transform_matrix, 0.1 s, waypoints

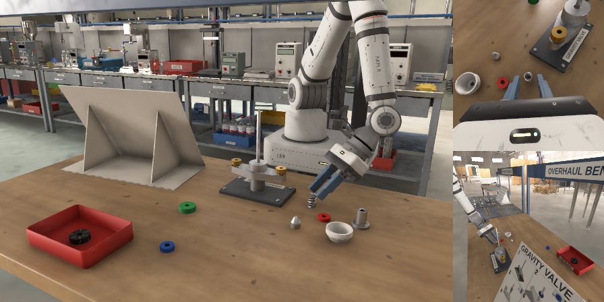R 454 178 43, 44 -51 -74, -76 -65 0, 36. Base. Camera 1275 421 420, -81 -50 -31, -52 85 -1
matrix: 0.476 -0.762 0.440 0.454 -0.562 -0.648 -0.514 0.178 0.676 -0.003 -0.736 0.043; gripper: 0.036
base: 0.000 0.000 0.000

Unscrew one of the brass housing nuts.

matrix: 0.347 -0.876 0.336 0.447 -0.727 -0.477 -0.493 0.178 0.592 -0.074 -0.803 0.071
